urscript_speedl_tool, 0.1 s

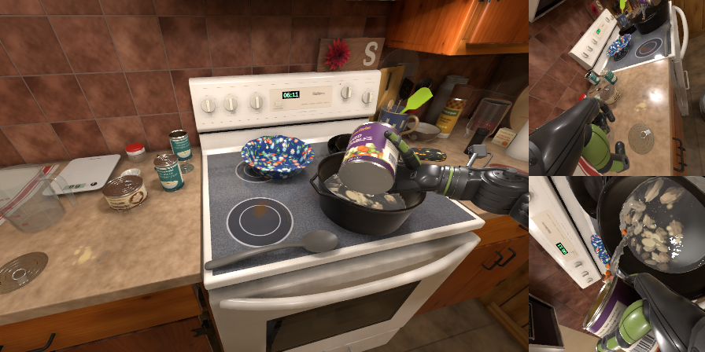R 237 237 431, -80 -48 37, -28 84 47, 96, tips 16 -9 123, 22 105 123, 3 101 126, -12 103 122, -28 107 100. L -544 262 228, 0 100 1, -60 1 -80, 23, tips 16 -20 106, 17 -74 107, 6 -43 74, -10 -40 66, -21 -39 59. Camera 450, 0 58 81, 100 0 0

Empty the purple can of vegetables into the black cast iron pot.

speedl(in_tool([0.022, 0.007, -0.006, 0.05, 0.32, 0.53]), a=5) # right
rq_move(36) # right
set_thumb([0.000, 0.000, 0.000]) # right
set_index([0.000, 0.000, 0.000]) # right
set_middle([0.000, 0.000, 0.000]) # right
set_ring([0.000, 0.000, 0.000]) # right
set_little([0.000, 0.000, 0.000]) # right
speedl(in_tool([0.000, 0.000, 0.000, 0.00, 0.00, 0.00]), a=5) # left
rq_move(194) # left
set_thumb([0.000, 0.000, 0.000]) # left
set_index([0.000, 0.000, 0.000]) # left
set_middle([0.000, 0.000, 0.000]) # left
set_ring([0.000, 0.000, 0.000]) # left
set_little([0.000, 0.000, 0.000]) # left
